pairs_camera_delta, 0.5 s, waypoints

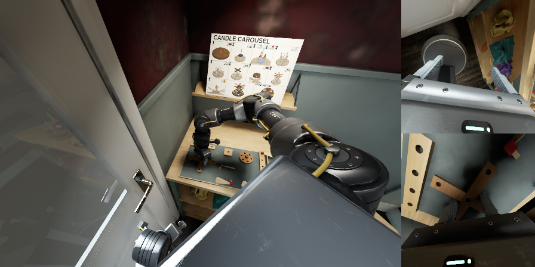R 9 151 842, 0 68 73, 50 63 -59, 52. L -110 406 562, 9 49 87, 72 -64 28, 110. Base. Head -38 47. Camera 747, 0 -69 -73

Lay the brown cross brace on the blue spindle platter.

R: position x=+1 y=-20 z=-21 grip=-10 | L: position x=+0 y=+0 z=+0 | base forward=+0 left=+0 turn_left=+0.0
